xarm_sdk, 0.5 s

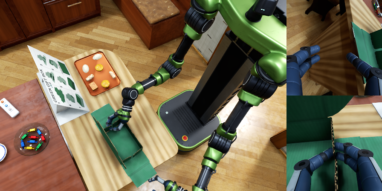R 705 -80 46, 81 4 -58, 5 -100 0, 0, tips 0 -7 142, 12 8 144, -12 8 144. L 660 320 -4, 59 -55 -59, -16 -80 58, 55, tips 0 34 145, 12 -38 146, -12 -38 147. Base. Camera 846 356 1319, -29 -36 -88, -85 53 7
right.set_servo_cartesian([704.6, -79.6, 45.6, 179.6, -54.4, 3.0])
right.set_gripper_position(0)
right.move_thumb(0.0, -7.1, 141.7)
right.move_index(11.5, 7.8, 144.1)
right.move_middle(-11.5, 7.7, 143.7)
left.set_servo_cartesian([659.5, 319.9, -3.8, 135.8, -34.1, 17.2])
left.set_gripper_position(371)
left.move_thumb(0.0, 34.1, 144.6)
left.move_index(11.5, -38.0, 146.4)
left.move_middle(-11.5, -38.1, 146.6)
base.move(0.0, 0.0, 0.0)

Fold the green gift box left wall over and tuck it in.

right.set_servo_cartesian([706.2, -78.6, 35.7, 179.4, -56.8, 3.2])
right.move_thumb(0.0, 5.3, 135.5)
right.move_index(11.5, -1.4, 140.1)
right.move_middle(-11.5, -1.2, 140.1)
left.set_servo_cartesian([660.2, 268.7, 82.4, 135.8, -34.8, 16.4])
left.set_gripper_position(152)
left.move_thumb(0.0, 21.4, 145.7)
left.move_index(11.5, -20.7, 146.5)
left.move_middle(-11.5, -20.9, 146.7)
base.move(0.0, -0.1, 0.0)
